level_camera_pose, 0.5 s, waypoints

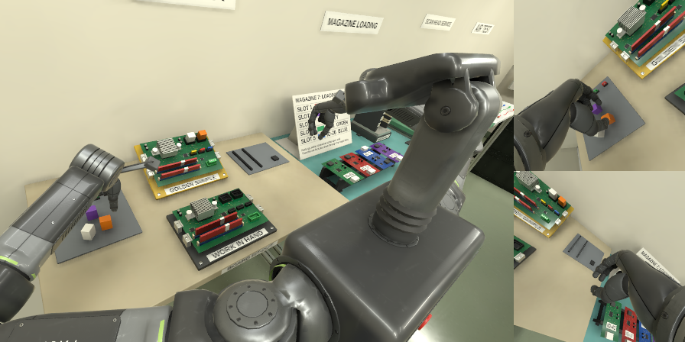R 264 387 776, 0 100 0, -60 0 80, 15, tips 15 32 125, 24 61 126, 6 62 125, -10 41 66, -22 39 59. L -289 530 511, -2 100 3, 50 4 -87, 18, tips 15 -24 124, 15 -70 125, 7 -43 74, -10 -40 66, -21 -39 60. Camera 638, 10 59 80, 99 -16 0
R566597444500600500440500580015t500500500i500500500m500500500r500500500l500500500 L428632378498600503550504413018t500500500i500500500m500500500r500500500l500500500

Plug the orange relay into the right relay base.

Rt500499500i501500500l501500500 L418640374497600504549505413018m500500499
